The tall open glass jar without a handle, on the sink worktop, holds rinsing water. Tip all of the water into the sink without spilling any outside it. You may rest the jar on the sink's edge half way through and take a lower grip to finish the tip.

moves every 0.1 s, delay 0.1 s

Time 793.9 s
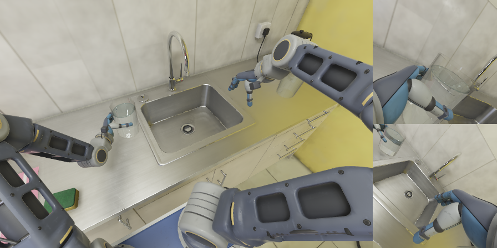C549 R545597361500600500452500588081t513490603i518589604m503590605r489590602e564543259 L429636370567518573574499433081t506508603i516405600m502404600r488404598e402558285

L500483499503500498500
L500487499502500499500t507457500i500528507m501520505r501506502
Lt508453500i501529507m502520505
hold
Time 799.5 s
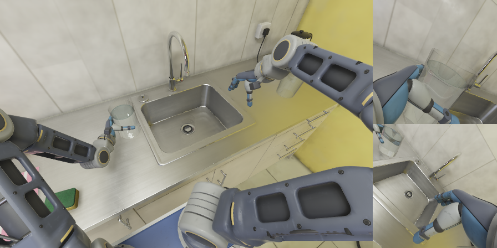C549 R545597361500600500452500588081t513490603i518589604m503590605r489590602e564543259 L431639370566521572574500432081t513521598i518394593m503399599r489399596e402560287

Lt500497502r500501500
Lt500497501
hold
hold
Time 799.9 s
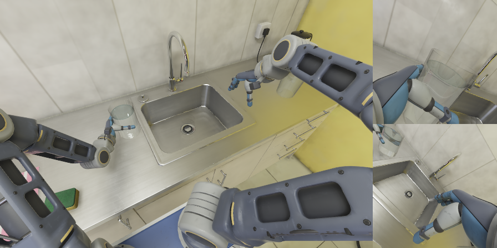C549 R545597361500600500452500588081t513490603i518589604m503590605r489590602e564543259 L431639370566521572574500432081t513518600i518393593m503398598r489399596e402560287

Lr501500500
Lt500501500i500503502r500499500
Lt500495502i500507504m500504501r500501501
Lt500486504i500511506m500507502r500503501
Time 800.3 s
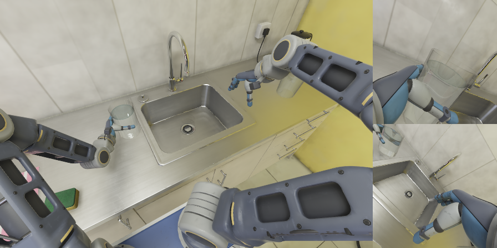C549 R545597361500600500452500588081t513490603i518589604m503590605r489590602e564543259 L431639370566521572574500432081t513517600i518393593m503398598r490399595e402560287

Lt500492502i500507503m500505501r500503501
Lt500499500i500503502m500503501
Lm500503501
Lt499500500i500502501
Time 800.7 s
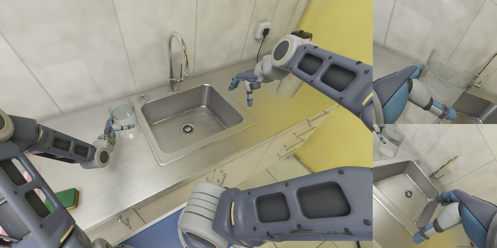C549 R545597361500600500452500588081t513490603i518589604m503590605r489590602e564543259 L431639370566521572574500432081t513511601i518399596m503401599r490401596e402560287

Lt500497501i500504502m500504502
Lt500495502i500505503
Lt501494502i500505503m500504502
Lt501494502i500506503m500505502
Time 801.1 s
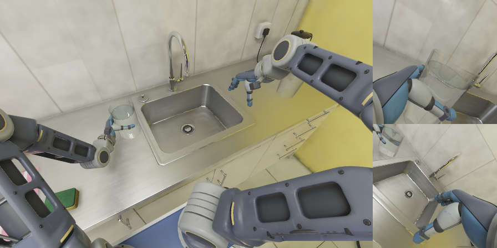C549 R545597361500600500452500588081t513490603i518589604m503590605r489590602e564543259 L431639370566521572574500432081t512511602i518400597m503401600r490401596e402560287

Lt501492502i500507503m500506502
L501499499t500491502i500508504
L501499498t500489502m500507501
Lt501488503i500508504m500507502r500501501
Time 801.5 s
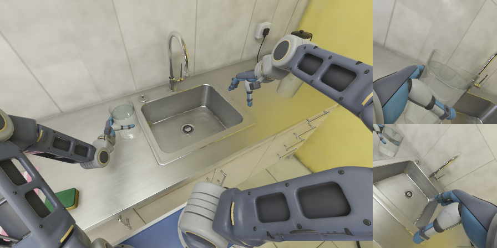C549 R545597361500600500452500588081t513490603i518589604m503590605r489590602e564543259 L431639370566521572574500432081t512510602i518401597m503402600r490401597e402560287

L500499498t501487503i499509504m500508502
L500499498t501486503i499510504
Lt501484502i499510504m500508502r500502501
Lt501482502i500511504r500503501
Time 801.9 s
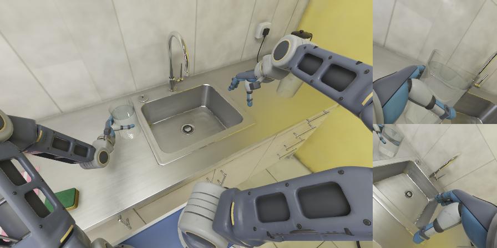C549 R545597361500600500452500588081t513490603i518589604m503590605r489590602e564543259 L431639370566521572574500432081t512509603i518401598m503403601r490402597e402560287

hold
Lt501480503i500511504m500509502
hold
Lt501478503i499512504m500510502
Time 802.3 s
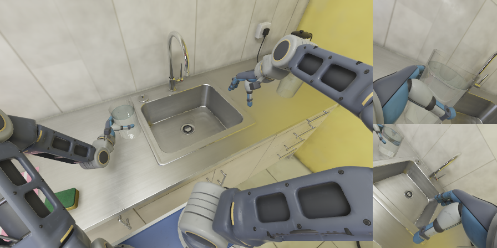C549 R545597361500600500452500588081t513490603i518589604m503590605r489590602e564543259 L431639370566521572574500432081t512509602i518402598m503403601r490403598e402560287

L500496498501500500500t501476503
L501493498501500499500t501474503i499513505
L500488498502500498500
L500483499503500498500t504472502i501514505m501511502r501503501
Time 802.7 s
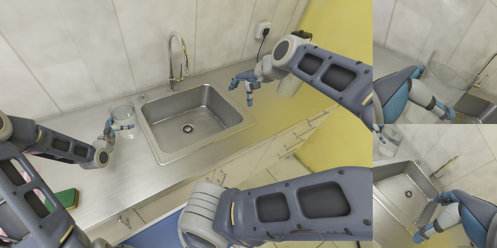C549 R545597361500600500452500588081t513490603i518589604m503590605r489590602e564543259 L431639369566520572574500432081t511509602i517403598m503403601r489403598e402559287

L500481499504500498500t508470503
L500479499504500497500t511469502m503512502r500504502
L499483499503500498500t511468502i501514504
L500488499502500499500t511466502i501515505
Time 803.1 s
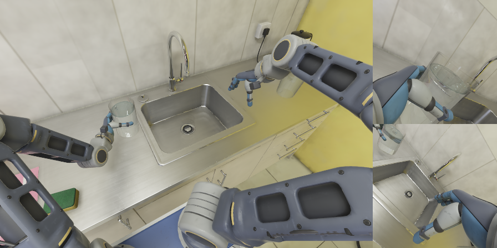C549 R545597361500600500452500588081t513490603i518589604m503590605r489590602e564543259 L431633369567515573574500432081t506509602i516403599m501403601r489403597e403556284

Li501516505m502513503r500505502
Lt509464501
hold
Lt509462500i501518505m502514502r499506502
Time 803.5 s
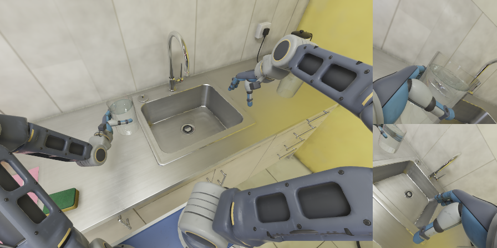C549 R545597361500600500452500588081t513490603i518589604m503590605r489590602e564543259 L431630369567512573574500432081t509509603i516403599m501403601r489403598e403555283

Lt509461499
hold
hold
hold
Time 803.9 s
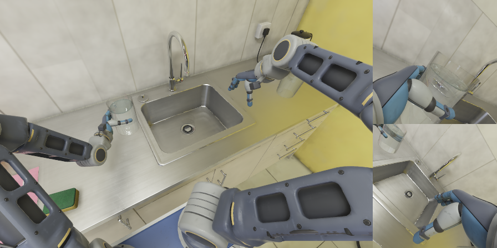C549 R545597361500600500452500588081t513490603i518589604m503590605r489590602e564543259 L431630369567512573574500432081t511508603i516403598m501403601r488404598e403555283

L503497500501499500500
L507497502501498500500
L515497504500497500500
L521497506500495500500
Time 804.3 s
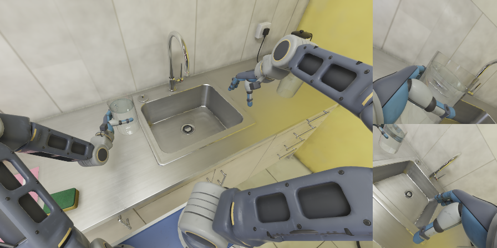C549 R545597361500600500452500588081t513490603i518589604m503590605r489590602e564543259 L432630370566512574575500434081t511508603i516403598m501403601r488403598e404556284

L529496509501493500500
L536497511500492500500t506461499m503515503e528502524
L542497513500492501500e533503526
L546497515500491501500
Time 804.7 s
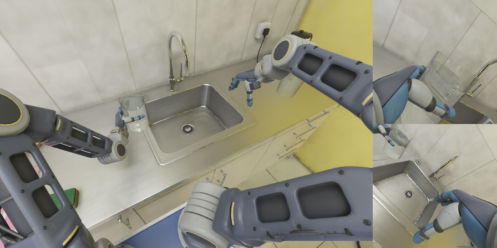C549 R545597361500600500452500588081t513490603i518589604m503590605r489590602e564543259 L444630375558512580581499441081t512508603i516403598m501403601r488403598e412556292

L548497516500491500500
L548497516500491500500
L547497515500492502500
L546497514499493505500
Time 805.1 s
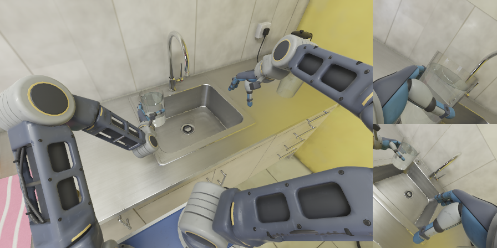C549 R545597361500600500452500588081t513490603i518589604m503590605r489590602e564543259 L464630382547513588588500453081t511508603i516403598m501403601r488403598e428560304

L540498513496494509500
L534501511494495512500t505461499m504515502r500507503
L526503508494497514500
L519505505493499515500
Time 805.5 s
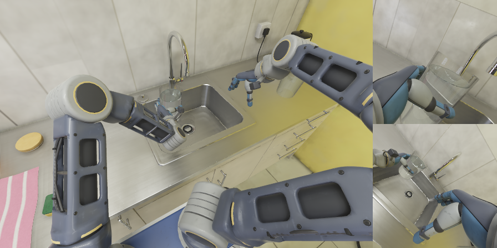C549 R545597361500600500452500588081t513490603i518589604m503590605r489590602e564543259 L482631389536523591592508462081t511508603i516403598m501403601r488403598e443564311

L511505503493499515500
L506506501493500515500r500508503
L502506499492500515500
L501505499492500515500
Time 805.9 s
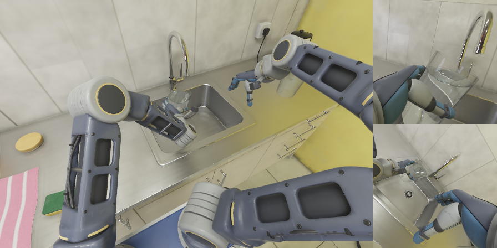C549 R545597361500600500452500588081t513490603i518589604m503590605r489590602e564543259 L487636391527540587589525461081t511508603i516403598m502403601r488404599e451565313

L501503499493500515500
L501501498493500514500
R500499498 L500499498493500513500
L500499498494500513500t502460499i502517505r500508503
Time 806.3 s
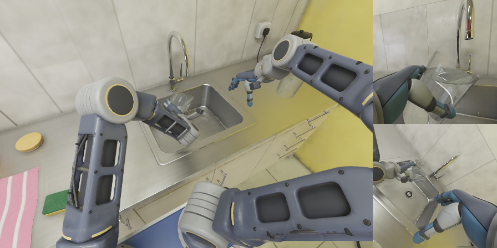C549 R545597361500600500452500588081t513490603i518589604m503590605r489590602e564543259 L488640391517555582582538457081t512509603i516403598m502404601r488404599e456564313

L501499498494500513500e505501500
L500498499494500512500
L499498498494500512500
L500498497494500512500t500460499m503513502r500508503
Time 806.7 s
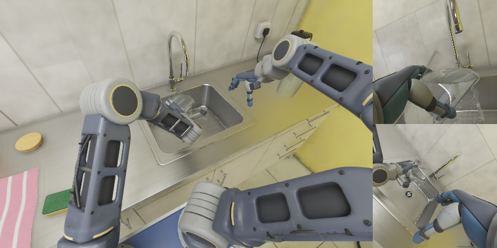C549 R545597361500600500452500588081t513490603i518589604m503590605r489590602e564543258 L487641392505565575574548453081t513509603i516404598m502404601r488405600e458564312

L500499497494500512500
L499498498494500513500
L498498498494500513500
L498497497493500512500t498460499r500509503
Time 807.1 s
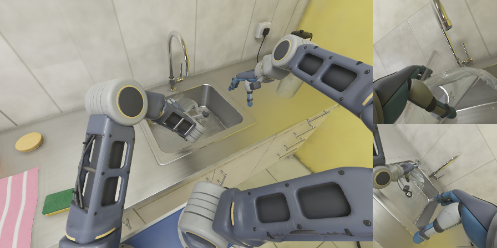C549 R545597361500600500452500588081t513490603i518589604m503590605r489590602e564543259 L487642391493572569564556448081t513509603i516404599m503404601r489405600e461564312

L499497497493500512500
L499497497494500513500
L499497497494500513500i502516505r500507502
L500496498494500512500
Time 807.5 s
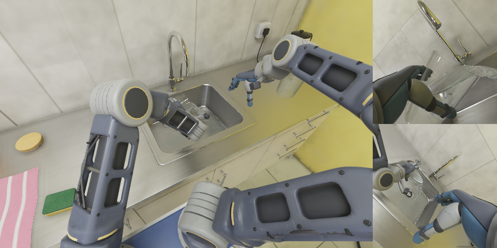C549 R545597361500600500452500588081t513490603i518589604m503590605r489590602e564543259 L486643391481576562555561442081t513509603i516404599m503404601r489405600e464564311

L501496498494500512500
L501497498494500512500t497459499i502516505
L501497499494500513500
L501497499494500513500
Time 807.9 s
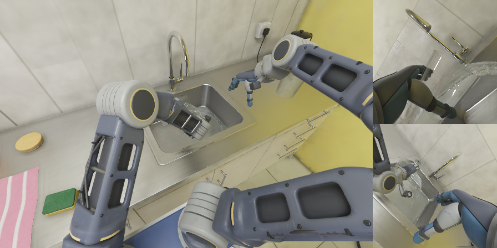C549 R545597361500600500452500588081t513490603i518589604m503590605r489590602e564543259 L485643390467577555543564436081t513509603i517404599m504404601r490405600e468564311

L502497499493500513500
L502497499492500514500
L502498499492500516500
L502498499492500517500
